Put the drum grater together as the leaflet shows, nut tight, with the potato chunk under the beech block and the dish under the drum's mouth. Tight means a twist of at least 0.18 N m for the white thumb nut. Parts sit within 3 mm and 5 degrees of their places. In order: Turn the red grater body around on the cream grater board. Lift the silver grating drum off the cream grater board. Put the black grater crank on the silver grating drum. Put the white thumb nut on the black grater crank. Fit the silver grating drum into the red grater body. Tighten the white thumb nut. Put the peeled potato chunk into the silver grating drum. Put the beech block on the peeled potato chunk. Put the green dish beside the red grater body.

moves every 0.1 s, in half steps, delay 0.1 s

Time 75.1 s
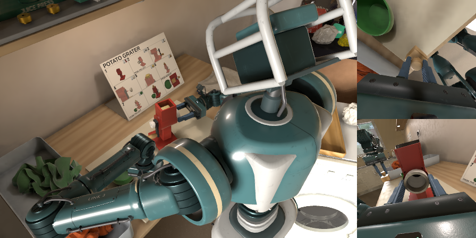C543 R495696464414502449449502586058e606672460 L473706385502600500599498484028e428645323

L513428585503460492500
L518420600503452492500
L518420608504450491500
L518420608504452491500
L517422605506452492500e516470588
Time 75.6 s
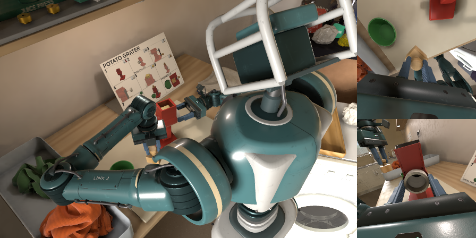C543 R495696464414502448448502586058e606672460 L477686410509600505596491525028e429643344

L519424606507450493500e524464588
L519426609509448494500
L518432615509446494500
L518444618511446495500
L519464613511450495500
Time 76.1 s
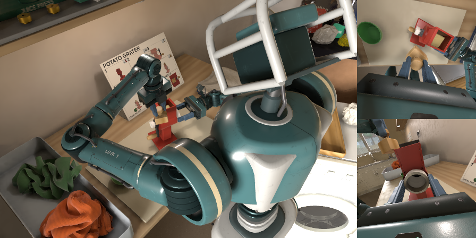C543 R495696464414502449449502586058e606672460 L482666440510598515572482567028e437634369

L515484596509456497500
L509498563508472498500
L503506528506488499500
L499506509503494499500
L499504502502498501500
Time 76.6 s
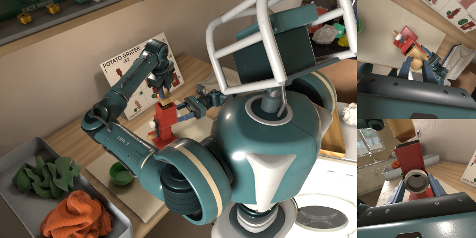C543 R495697464414502449449502586058e606672460 L486663458508597524550476583028e447630383

hold
hold
L498508499500502500500
L498514499
L498512496
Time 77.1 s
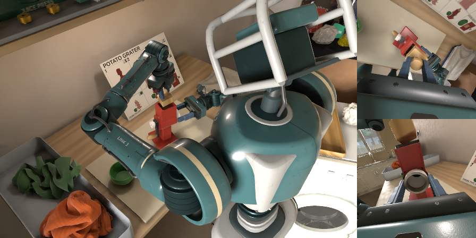C543 R495697464414502449449502586058e606672460 L486664458507597524550476583028e447631383

L499508494
L498506492
L498506489
L497508493497500501500
L500512500492502502500
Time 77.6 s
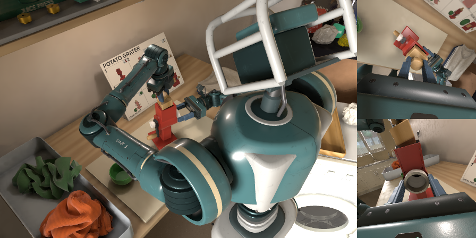C543 R495697464414502449449502586058e606672460 L485666456507597524550475583028e446633381

L501520506479502506500
L502526511471500507500
L502528511472500510500
L502524508476500508500
L499512504488500504500
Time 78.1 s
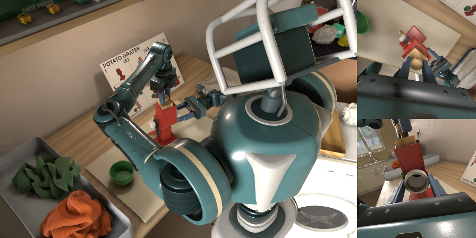C543 R495697464414502448448502586058e606672460 L486672458502600504551496586028e454631389

hold
L500502500500500500500
hold
L500502500
L500502500500500500515
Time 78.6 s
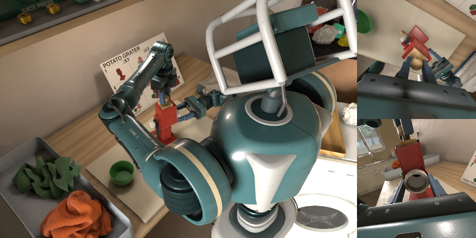C543 R495697464414502449449502586058e606672460 L486673459501600501551499586028e457630391

L500502500500500500509
hold
hold
R500500500500500500514
R500500500500500500509
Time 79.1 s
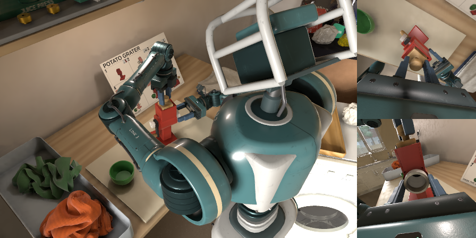C543 R495697464414502448449502586058e606672460 L486673459501600500551499586037e457630391

hold
R500500500
R502500501500500500511 L500498500500500500515
R513500506 L498486499
R527496513501500498500 L496468495
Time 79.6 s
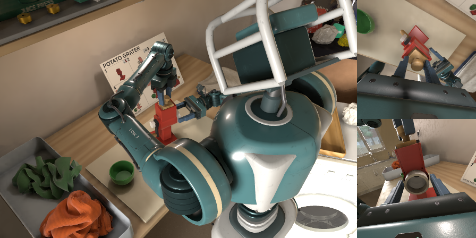C543 R495696464414502448448502586073e606672460 L486673459501600500551499586045e457630391

R539480509503500495500 L489450483e482470488
R544458498507500490532 L477442466e464458474
R537426474510500481500 L460462437e439460450
R523402451514500476500 L448486413e423480425
R508404433517502471500 L436506400e423504413
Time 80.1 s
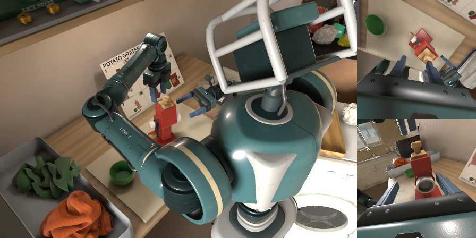C543 R505684462415515449449503586100e619661463 L479661448501600501551499586052e449622385

R495418427518502469500 L435518402e432516407
R479440426517500468500 L441526411
R465460429515500469500 L449528418
R451480429517502468500 L449530418
R436504426517502468500 L446530414
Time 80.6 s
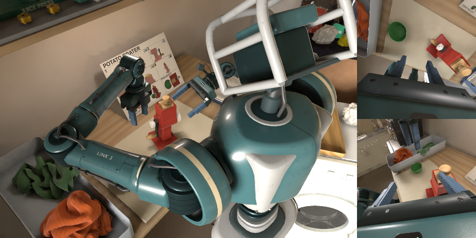C543 R498667440425551457451503587110e615637475 L462668421501600501551499586052e429627355

R422524429518502469500 L443532409
R413542433517504471500 L439534404
R408554437516504472500 L440538403
R409564445515504474500 L443540409e500500387
R412574451513502477500 L449536421
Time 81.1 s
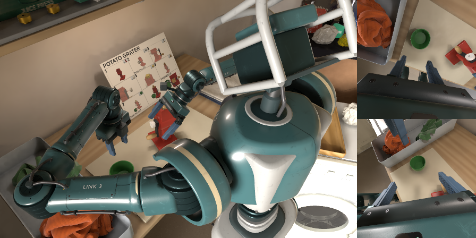C543 R477678423441573467453502588110e581635478 L447676398501600501551499586052e425630330

R413580454510502481500 L464526442
R414580455509502482500 L480514465
R418576458509502482500 L490506486
R427570461508502484500
R447550472507502490500
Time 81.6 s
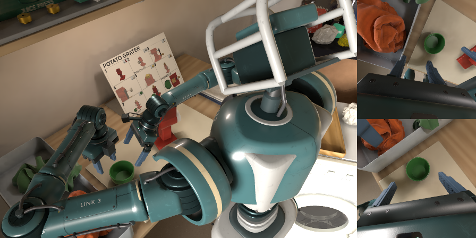C543 R453699410455586476454501589110e546641463 L440682386501600501551499586052e427630313

R471530483504502493500
R487514494
hold
hold
hold
hold
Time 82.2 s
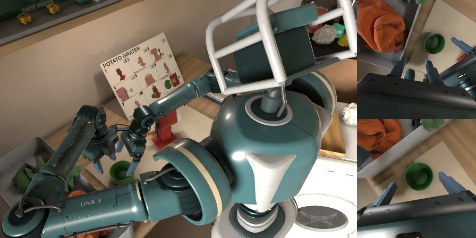C543 R447705407459589479455501589110e537644454 L440682386501600500551499586052e427630313

R491522499
R484546499
R482562498497502501500 L500500500
R484566499
R491554499
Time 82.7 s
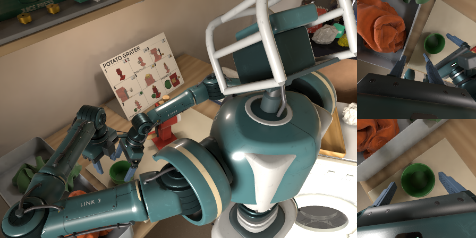C543 R444716406459588478456502590110e535648450 L440681386501600500551499586052e427630313

R497532498
R500514500
hold
hold
R500502500500500500471
hold
